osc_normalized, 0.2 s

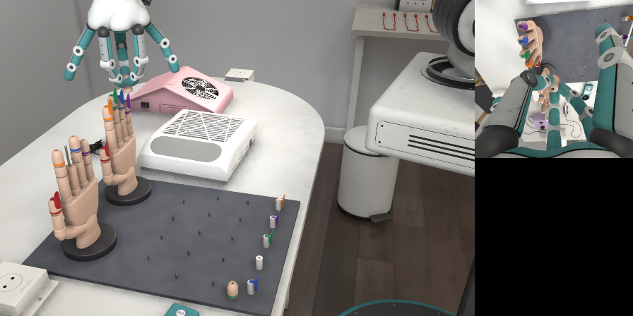R 572 308 298, 0 0 -100, -72 70 0, 11, tips 0 -13 146, 89 -29 145, 7 11 146, -8 13 146, -96 -31 142. Camera -13 907 598, 44 -74 -50, -86 -51 -1

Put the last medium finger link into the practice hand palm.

[0.009, 0.123, 0.021, 0.005, 0.010, 0.209, 0.88, 0.000, 0.000, 0.000, 0.000, 0.000, 0.000, 0.000, 0.000, 0.000, 0.000, 0.000, 0.000, 0.000, 0.000, 0.000]
